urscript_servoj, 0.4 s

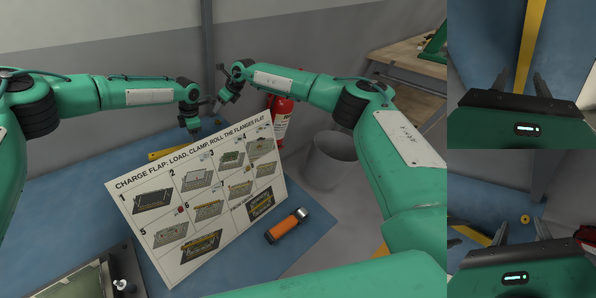R joints 91 25 -95 62 -80 57 -14, 822 -119 965, 32 38 -87, 75 -66 0, 55. L joints 101 8 -116 69 110 -72 -22, 685 9 915, 0 0 -100, -98 -22 0, 55. Torso joints 605. Base. Head -10 45. Camera 137 -15 1398, 69 -12 -71, -17 -98 0
servoj([1.5936, 0.4378, -1.6613, 1.0817, -1.3902, 1.0015, -0.2512]) # right
rq_move(126) # right
servoj([1.7676, 0.1459, -2.0204, 1.2102, 1.9117, -1.2561, -0.3846]) # left
rq_move(128) # left
set_torso([0.605])
set_base([0.000, 0.000, 0.0000])
set_head([-0.1756, 0.7860])

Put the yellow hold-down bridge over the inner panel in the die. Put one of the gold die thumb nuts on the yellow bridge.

servoj([1.4925, 0.3925, -1.6486, 0.9856, -1.4004, 0.9015, -0.3372]) # right
servoj([1.7681, 0.1466, -2.0203, 1.2118, 1.9117, -1.2558, -0.3839]) # left
set_head([-0.1746, 0.7860])
